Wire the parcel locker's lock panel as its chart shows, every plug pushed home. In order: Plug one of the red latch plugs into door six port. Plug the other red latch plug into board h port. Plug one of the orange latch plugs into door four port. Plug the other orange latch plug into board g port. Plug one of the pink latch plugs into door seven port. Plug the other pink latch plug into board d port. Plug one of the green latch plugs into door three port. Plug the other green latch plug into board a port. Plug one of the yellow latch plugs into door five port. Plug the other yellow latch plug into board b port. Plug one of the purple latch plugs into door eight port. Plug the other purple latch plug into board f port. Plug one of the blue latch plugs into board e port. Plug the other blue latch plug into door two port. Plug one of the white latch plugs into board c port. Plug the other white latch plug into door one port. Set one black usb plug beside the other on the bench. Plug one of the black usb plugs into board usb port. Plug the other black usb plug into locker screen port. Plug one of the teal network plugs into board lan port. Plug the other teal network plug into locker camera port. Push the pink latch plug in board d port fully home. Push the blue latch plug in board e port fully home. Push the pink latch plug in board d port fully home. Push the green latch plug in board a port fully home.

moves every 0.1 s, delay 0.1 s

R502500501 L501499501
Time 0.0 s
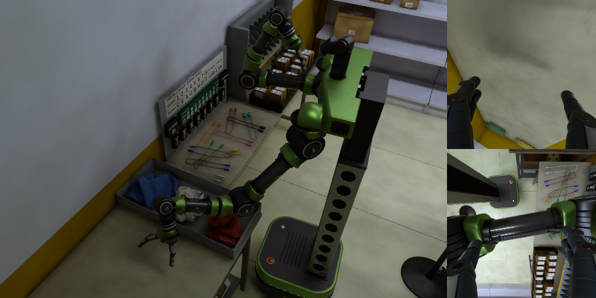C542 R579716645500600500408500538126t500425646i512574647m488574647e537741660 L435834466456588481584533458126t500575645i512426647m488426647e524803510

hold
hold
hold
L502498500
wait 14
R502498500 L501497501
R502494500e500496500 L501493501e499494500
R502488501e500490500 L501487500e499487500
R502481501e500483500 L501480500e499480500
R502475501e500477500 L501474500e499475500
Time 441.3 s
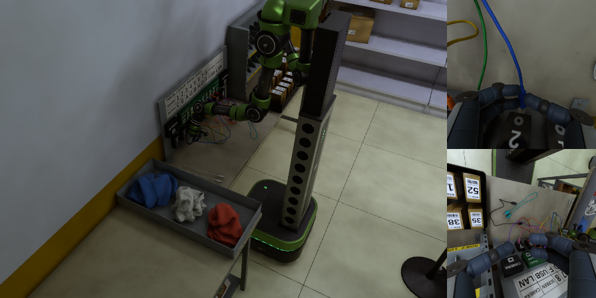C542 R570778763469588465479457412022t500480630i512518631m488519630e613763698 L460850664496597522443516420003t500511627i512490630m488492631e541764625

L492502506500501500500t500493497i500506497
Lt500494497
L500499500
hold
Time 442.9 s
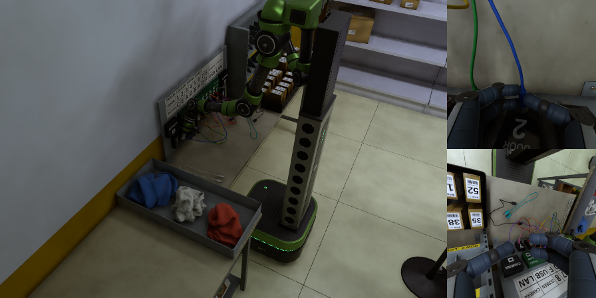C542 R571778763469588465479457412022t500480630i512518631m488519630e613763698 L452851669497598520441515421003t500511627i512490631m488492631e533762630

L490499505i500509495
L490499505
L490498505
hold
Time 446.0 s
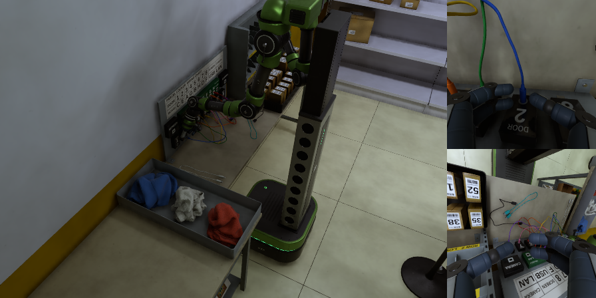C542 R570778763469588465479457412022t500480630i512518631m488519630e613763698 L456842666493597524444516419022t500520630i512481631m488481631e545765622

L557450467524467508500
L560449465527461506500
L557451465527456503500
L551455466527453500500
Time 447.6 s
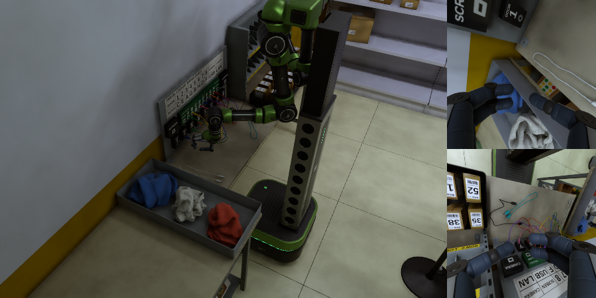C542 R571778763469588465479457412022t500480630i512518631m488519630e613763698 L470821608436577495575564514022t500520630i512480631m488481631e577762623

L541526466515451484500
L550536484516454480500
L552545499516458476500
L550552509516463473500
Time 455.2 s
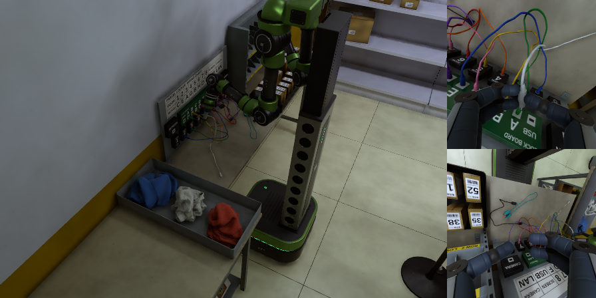C542 R571778763469588465479457412022t500480630i512518631m488519630e613763698 L478814679486596525470520407005t500512628i512489630m488490631e550765622

L487521549482523492500t500492496i500507496
L482520536488514494500t500491494i500508495
L482516523t500490494m500508496
L488510511498502499500t500490493i500509494m500509495
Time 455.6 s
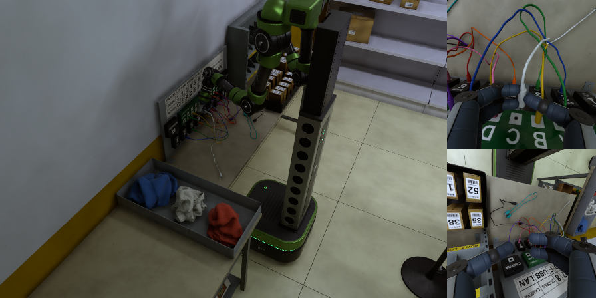C542 R570778764469588465479457412022t500480630i512518631m488519630e613763698 L473822695499600508448506415005t500511628i512489630m488490631e537762638

L494504504t500490494
Lt500491495i500508495m500508496
Lt500494497i500507497m500507497
hold
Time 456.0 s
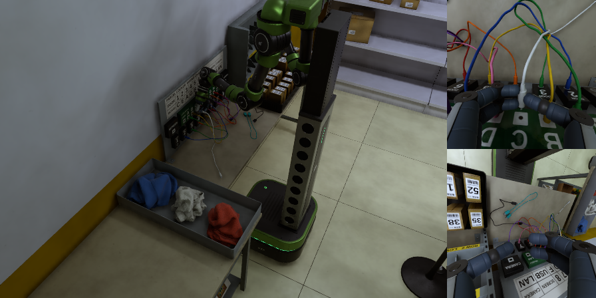C542 R571778763469588465479457412022t500480630i512518631m488519630e613763698 L472823696499600507448505415005t500511628i512489630m488490631e536761640

Li500507496
L498499500500500501500t500493496
L495498502501499502500
L494497503
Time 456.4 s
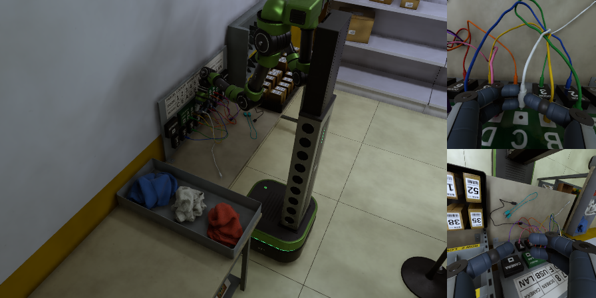C542 R571778763469588465479457412022t500480630i512518631m488519630e613763698 L471823696498600507448505415005t500512628i512489630m488490632e535761640

L494498503501499502500
L494499502
L495499502
L495499502
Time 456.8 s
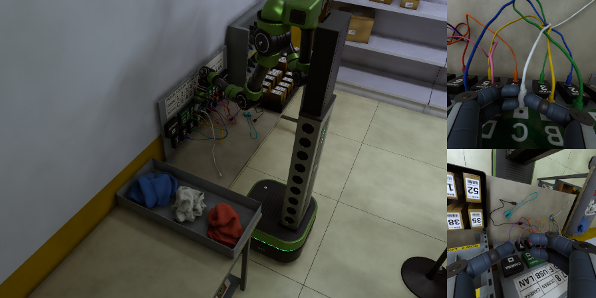C542 R571778763469588465479457412022t500480630i512518631m488519630e613763698 L469822697496600508449505414005t500512628i512489630m488490632e534760641

L494499503
L493499503
L492499504500500500500m500507496
L491499504t500491495i500508495m500508495
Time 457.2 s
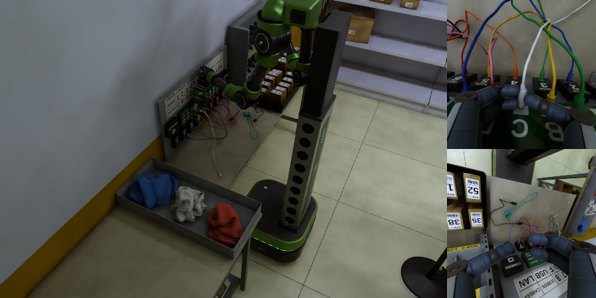C542 R571778763469588465479457412022t500480630i512518631m488519630e613763698 L468822698496600508449505414005t500512628i512489630m488490632e533759643

L490499505t500490494i500509495m500509495
L492500504m500509495
L492500504i500503499m500511494
Lt500491495m500512493
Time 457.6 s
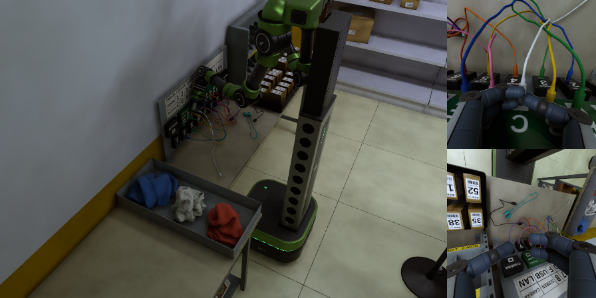C542 R571778763469588465479457412022t500480630i512518631m488519630e613763698 L466822699497600508449505414000t500509627i512497626m488490632e532759644

L493500504
L496500503
L500500500
L502500500
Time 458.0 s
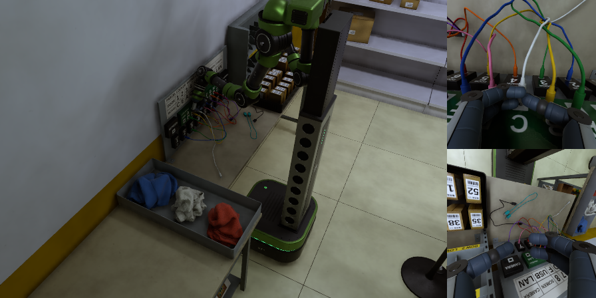C542 R571778763468588465479457412022t500480630i512518631m488519630e613763698 L466822699496600508448505415000t500509627i512498626m488489632e532759643

L501500500
L500500501
hold
hold
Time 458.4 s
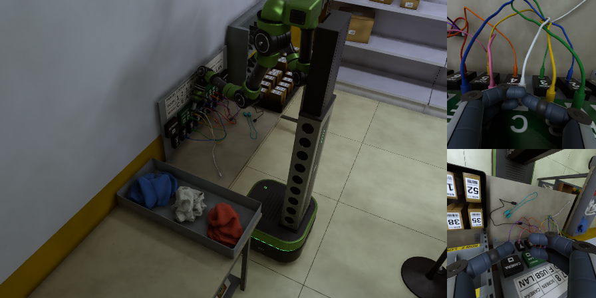C542 R570778763469588465479457412022t500480630i512518631m488519630e613763698 L466822699496600508448505414000t500509627i512498626m488489632e532759643

hold
hold
L501500500
L503500499
L505500498
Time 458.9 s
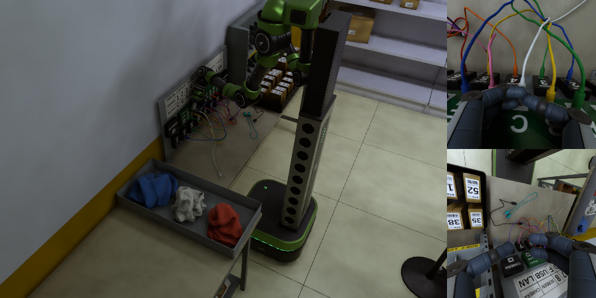C542 R571778763469588465479457412022t500480630i512518631m488519630e613763698 L466822699496600508449505414000t500509627i512498626m488489632e533759643

L508500496
L509499496
L509499495t500493496i500501501
L507499496t500497499i500498502m500510494
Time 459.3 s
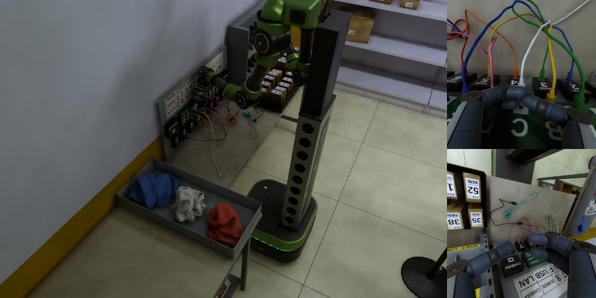C542 R571778763469588465479457412022t500480630i512518631m488519630e613763698 L469822698496600508449505414000t500508627i512497626m488489632e534760641

Lt500499500i500497503m500509495
hold
Lt500498499
Lt500496498
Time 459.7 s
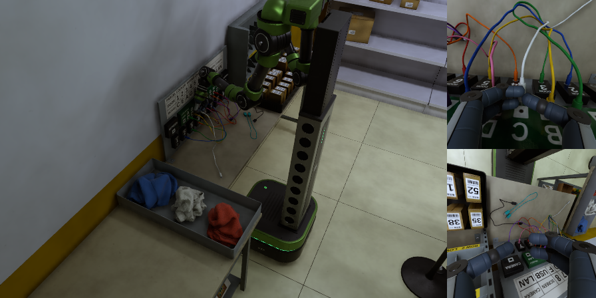C542 R571778763469588465479457412022t500480630i512518631m488519630e613763698 L470822697496600508449505414000t500510628i512495629m488490632e535760641

hold
hold
hold
L500500498
hold
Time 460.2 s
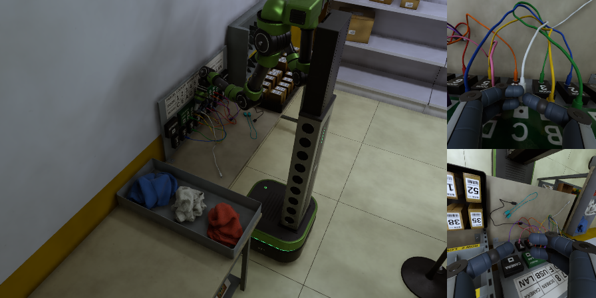C542 R571778763469588465479457412022t500480630i512518631m488519630e613763698 L469822697496600508449505414000t500510628i512495629m488490632e535760641

hold
hold
L509496496m500506497
L518493492t500496498
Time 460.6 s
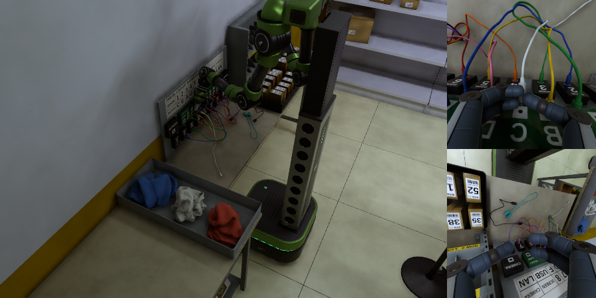C542 R570778763469588465479457412022t500480630i512518631m488519630e613763698 L471822696496600508449505414000t500510628i512495629m488490632e535761640

L532489490503503503500t500497499m500505498
L543488489506507505500i500499501
L553490493508512506500t500498499
L558493497508516507500
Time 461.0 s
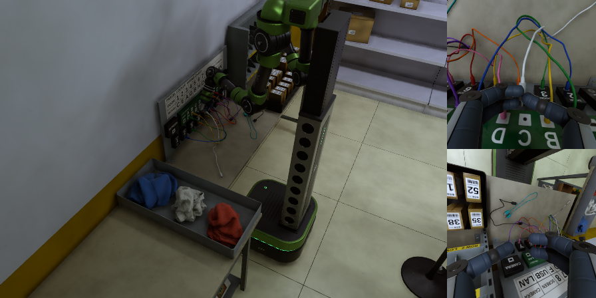C542 R571778763469588465479457412022t500480630i512518631m488519630e613763698 L484819694492599514441507419000t500508628i512494629m488494631e545764630

L560498503507520506500t500498500i500501500m500504498
L561503506507522505500t500498500
L560510510505523504500t500498499i500502499m500503498
L558516512504523503500t500498499i500502499m500503499
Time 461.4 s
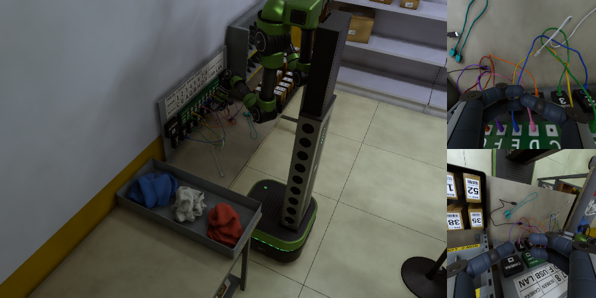C542 R571778763469588465479457412022t500480630i512518631m488519630e613763698 L502819696490597522425508434000t500506628i512495629m488496630e554765616

L554522514503523502500t500498499i500502499m500503499
L539519510502517501500
L522512505501510500500t500500501i500500501m500501500
hold
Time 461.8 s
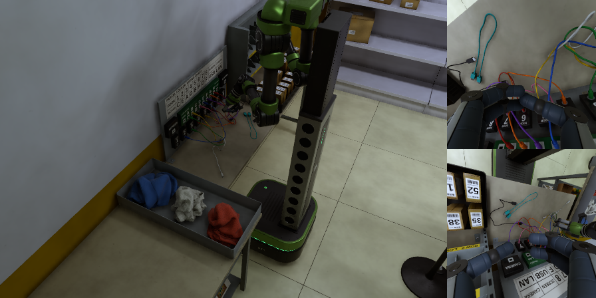C542 R571778763469588465479457412022t500480630i512518631m488519630e613763698 L516825700493596526413507451000t500506627i512496629m488497630e555765610

L503501500
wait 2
Lm500501500
Lt500503500i500496500m500496500
Lt500509501i500490501m500489501
Lt500513501i500486500m500487500
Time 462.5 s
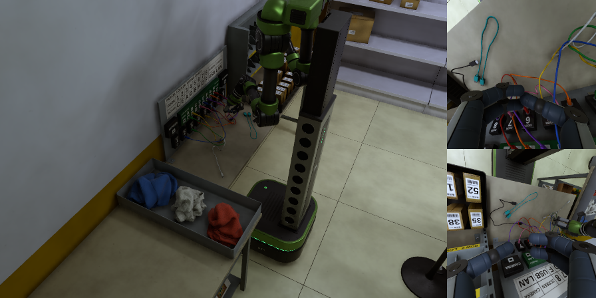C542 R571778763469588465479457412022t500480630i512518631m488519630e613763698 L516826700494596526413507452000t500509629i512492630m488494630e555765610

Lm500487500
Li500493500m500492500
hold
hold
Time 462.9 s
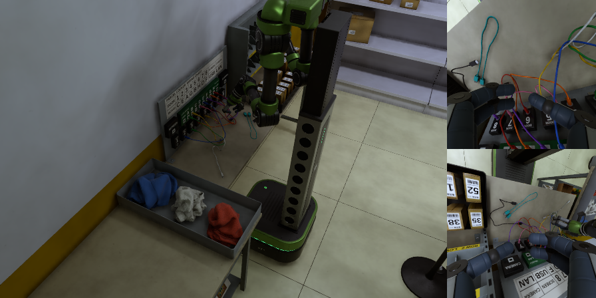C542 R571778763469588465479457412022t500480630i512518631m488519630e613763698 L516826700494596526413507452021t500520629i512482630m488482630e555765610

L500500497500499500500
L498500487501495499500
L496500474503490498500
L494500458505482496500
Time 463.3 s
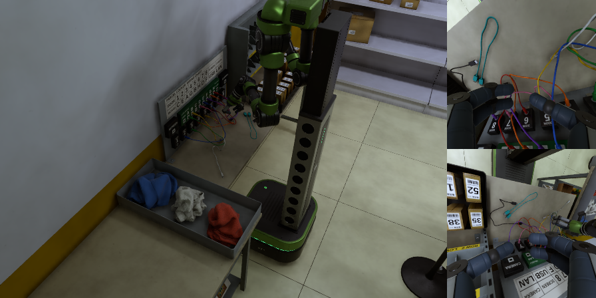C542 R571778763469588465479457412022t500480630i512518631m488519630e613763698 L515826696493596528416510446022t500520629i512481630m488481631e556764608

L492500446506474495500
L491500435508465493500
L490500429509457492500
L490501428509452492500
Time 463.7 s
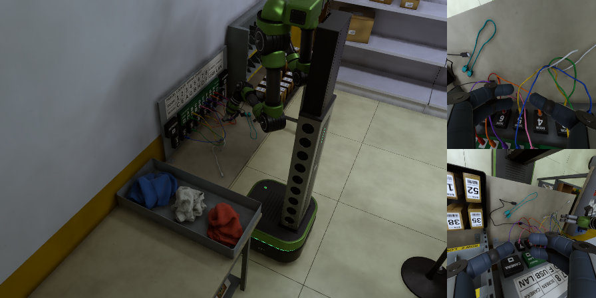C542 R571778763469588465479457412022t500480630i512518631m488519630e613763698 L512826678490594532439520423022t500520629i512481630m488481631e563762595

L491500431508449492500
L492500436508448493500
L492500440507447494500
L493501444506447495500
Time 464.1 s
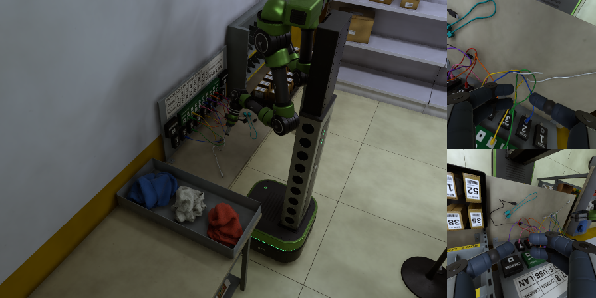C542 R571778763469588465479457412022t500480630i512518631m488519630e613763698 L509826656478592533494532405022t500520629i512481630m488481631e577757589

L493501446505447496500
L493501448505447496500
L488503452504448497500
L471511463504451497500
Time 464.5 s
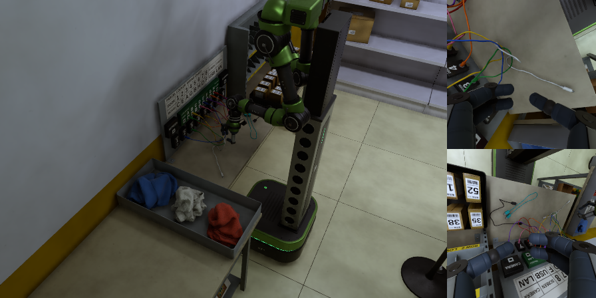C542 R571778763469588465479457412022t500480630i512518631m488519630e613763698 L505827637465592520555537425022t500520629i512481630m488481631e589755596

L455519471503454497500
L450521470503456497500
L459518463502456497500
L482517453502454495500
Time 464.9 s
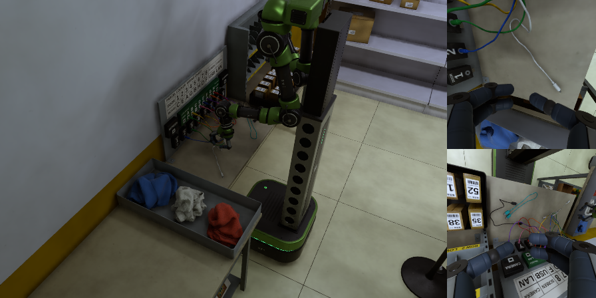C542 R571778763469588465479457412022t500480630i512518631m488519630e613763698 L492832628462592506583537458022t500520629i512481630m488481631e581761611

L506519448501452492500
L528529457501455487500
L539539470500462482500
L531548485499471479500
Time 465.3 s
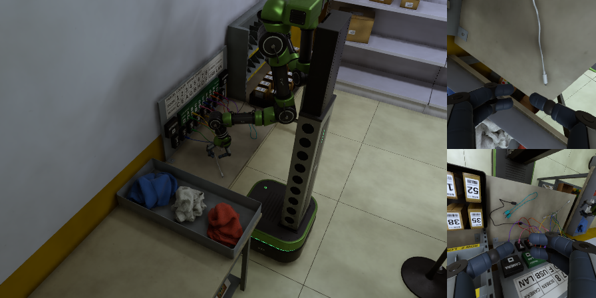C542 R571778763469588465479457412022t500480630i512518631m488519630e613763698 L499843612479597490597522509022t500520629i512481630m488481631e577762618

L516551493499479479500
L505545498499487483500
L501535499500493488500
L501521500
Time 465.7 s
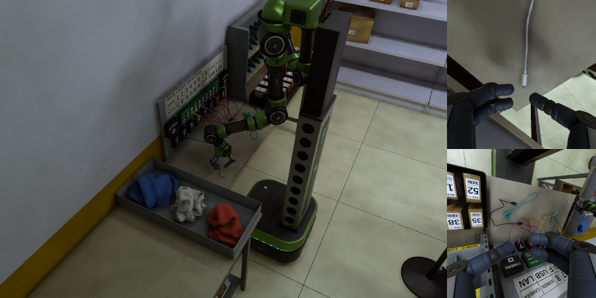C542 R570778763469588465479457412022t500480630i512518631m488519630e613763698 L501857611498599487597506524022t500520629i512481630m488481631e564764618

hold
hold
L501500500
hold
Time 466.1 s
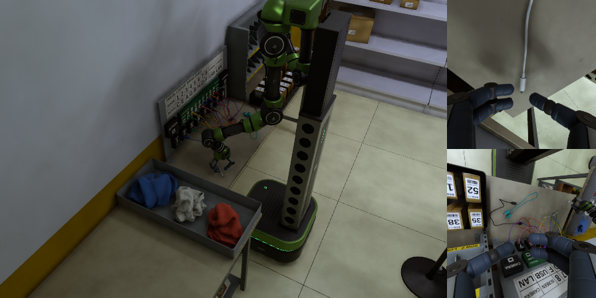C542 R571778763469588465479457412022t500480630i512518631m488519630e613763698 L502859611500599487597503524022t500520629i512481630m488481631e561765618

hold
hold
hold
L500500500
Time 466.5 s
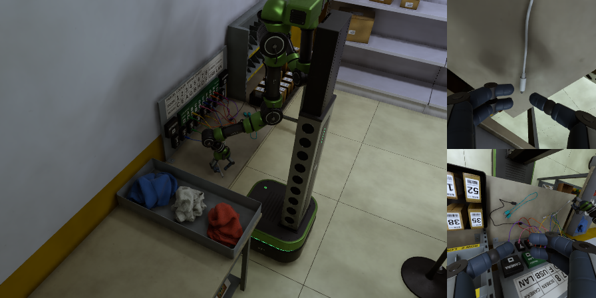C542 R570778763469588465479457412022t500480630i512518631m488519630e613763698 L501859611500599487597503524022t500520629i512481630m488481631e561765618

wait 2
L501508501500499500500
L502517501
L502522501500498500500
L502523501
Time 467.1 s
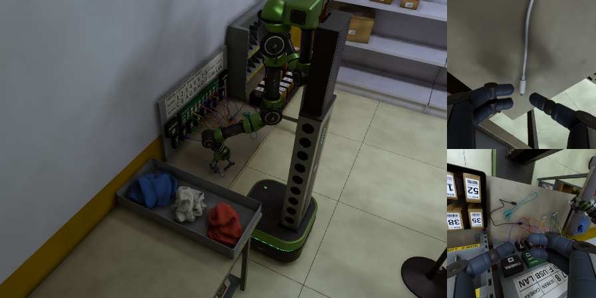C542 R571778763469588465479457412022t500480630i512518631m488519630e613763698 L502863612500599487597503525022t500520629i512481630m488481631e559765618

L501520501
L501516500
L501511500
L501508500
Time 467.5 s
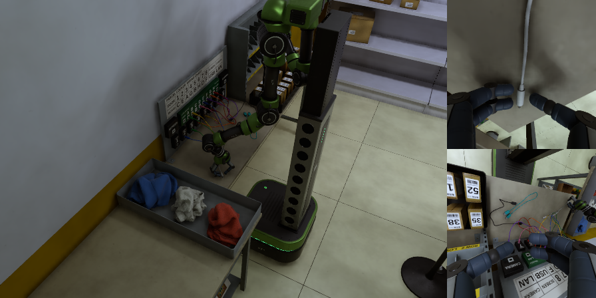C542 R570778763469588465479457412022t500480630i512518631m488519630e613763698 L502869612501599487596503526022t500520629i512481630m488481631e556765618

L500506500500500501500t500497501i500504500m500504500
L500506499m500505500
hold
Lt500498502i500504501m500505500
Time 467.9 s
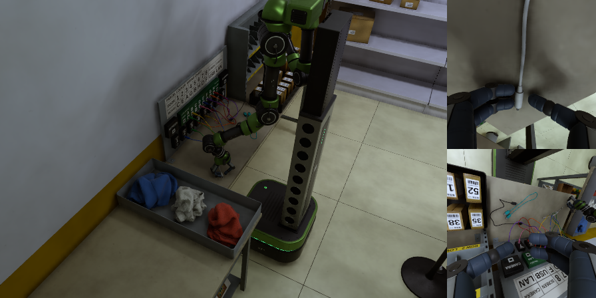C542 R571778763469588465479457412022t500480630i512518631m488519630e613763698 L502869612500599488596503526015t500517627i512484629m488484631e556765618

Lt500498502i500504501m500505500
Lm500505500
L499505499t500498502i500504501m500505500
Lt500503503m500501500
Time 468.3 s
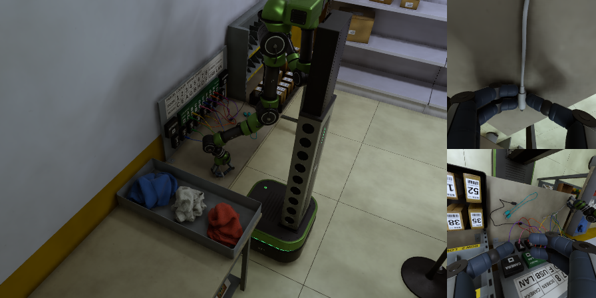C542 R571778763469588465479457412022t500480630i512518631m488519630e613763698 L502870612500599488596503526008t500514627i512488629m488490631e556765618

Li500499501
Lt500499500i500501500m500503498
Lt500494497i500504498m500507496
Lt500491496i500507497m500509495
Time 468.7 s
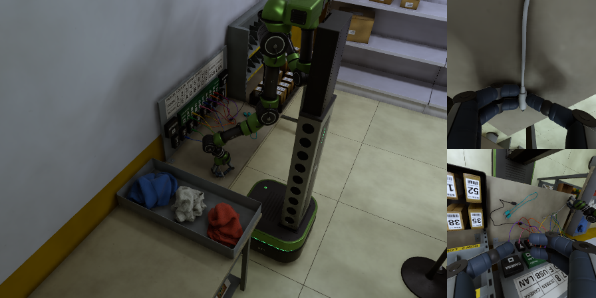C542 R571778763469588465479457412022t500480630i512518631m488519630e613763698 L502870612500599488596503526007t500514626i512489629m488491630e556765618

hold
L500502499
L499500499
L499498499
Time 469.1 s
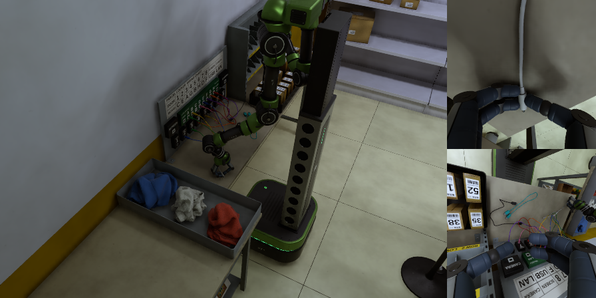C542 R571778763469588465479457412022t500480630i512518631m488519630e613763698 L502870612500599488596504526005t500512626i512490628m488492630e556765618

L499496499
L499494499
L500491500t500495498i500504498m500506497
hold
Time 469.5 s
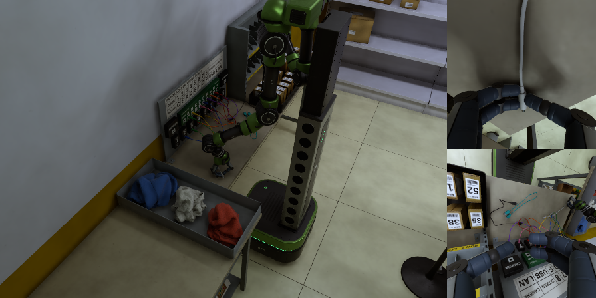C542 R570778763469588465479457412022t500480630i512518631m488519630e613763698 L501868612500599487596504526005t500512627i512490629m488492630e556765618

L501495500
Lm500506497
hold
hold
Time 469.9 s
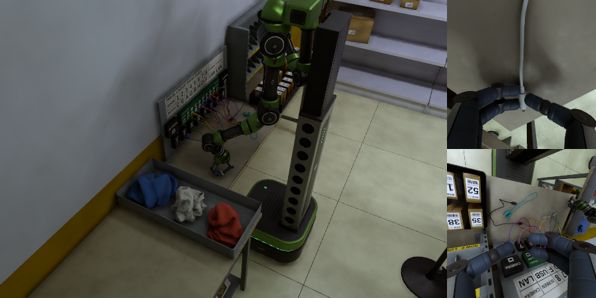C542 R571778763469588465479457412022t500480630i512518631m488519630e613763698 L501867612500599487596504526005t500513627i512490629m488492630e557765618

L500491500
L500480500501500501500
L501466499504499504500
L501457498509497509500
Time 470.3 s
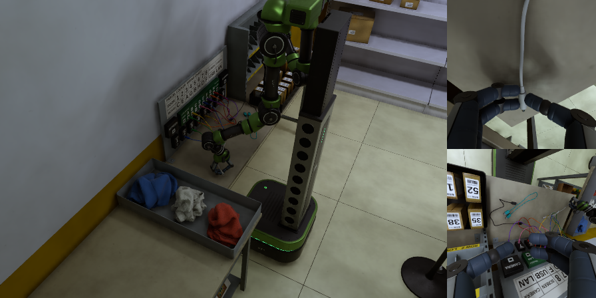C542 R570778763469588465479457412022t500480630i512518631m488519630e613763698 L501862612498599489596504526005t500513627i512490629m488492630e561765618

L499449495517495516500t500494497i500505498
L496445493523494523500t500492496i500506498m500507497
L488446488527494529500t500491495i500507497m500508496
L481450483527494532500i500507496
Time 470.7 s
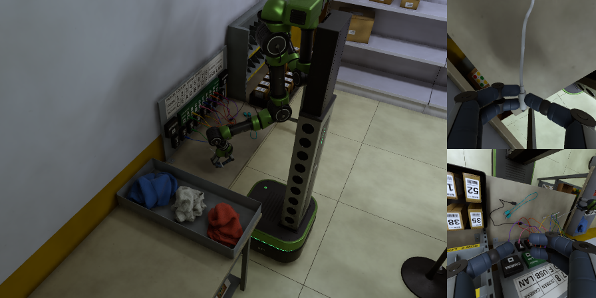C542 R571778763469588465479457412022t500480630i512518631m488519630e613763698 L499845611477597511592518535004t500512627i512490630m488492631e574763625

L477454478526496535500t500491495i500508496m500510494
L478457476523498537500
L482459476519501540500
L487460479515502541500
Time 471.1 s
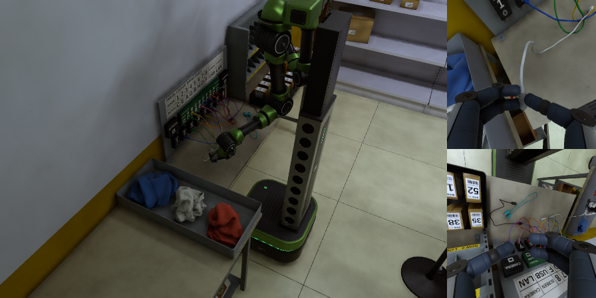C542 R571778763469588465479457412022t500480630i512518631m488519630e613763698 L491830604441573534579541546004t500512627i512490630m488492630e571762635

L492460483511504542500
L495460489508506543500t500492497i500506497m500508496
L498461494504508543500t500494498i500505498m500507497
L499461500500510543500
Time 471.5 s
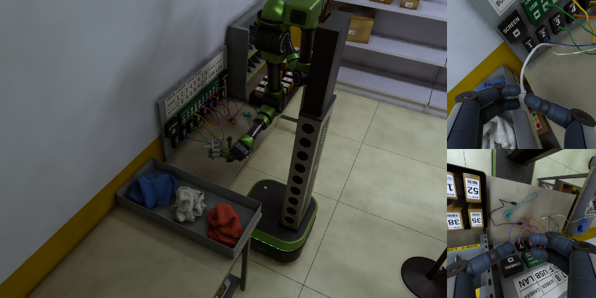C542 R571778763469588465479457412022t500480630i512518631m488519630e613763698 L488816600418534545555569548004t500512628i512490630m488492631e565762639

L501461505497512542500m500507496
L502462509494514541500
L503463511492515541500
L503464511490515540500
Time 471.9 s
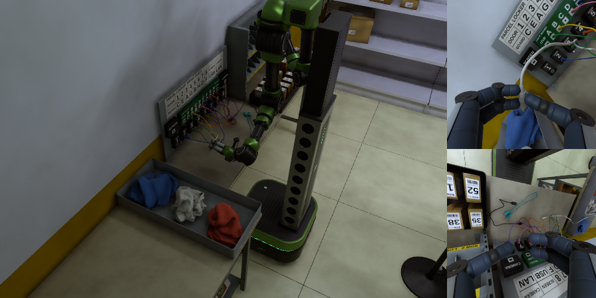C542 R571778763469588465479457412022t500480630i512518631m488519630e613763698 L488801604419493559519591536005t500513628i512490630m488492631e563762640

L502466509488515540500
L502467506486515539500
L502469504485515538500
L503469504484515538500
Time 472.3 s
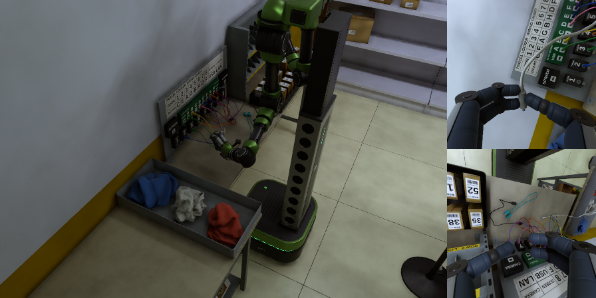C542 R571778763469588465479457412022t500480630i512518631m488519630e613763698 L489791606436474572486596523005t500513628i512490630m488492631e562763636

L504470505483514538500
L505470506482514538500
L506470507481513538500
L507470508480512537500
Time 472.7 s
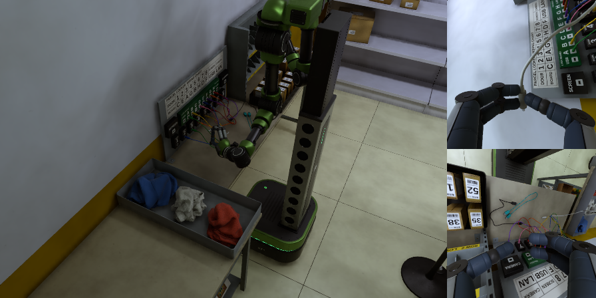C542 R571778763469588465479457412022t500480630i512518631m488519630e613763698 L491780609465469588445583508005t500513628i512490630m488492631e561764632

L508470509480510537500
L509469509479509537500
L510468510478509537500
L510468510477508536500
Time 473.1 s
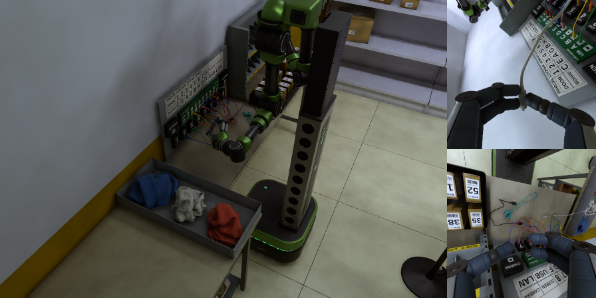C542 R571778763469588465479457412022t500480630i512518631m488519630e613763698 L494771612484480597419558499005t500513628i512490630m488492631e561764632

L510467510477508536500
L509465509476507535500t500492495i500507496m500508495
L509462509476506534500t500493496i500506497m500508496
L509458509477505532500
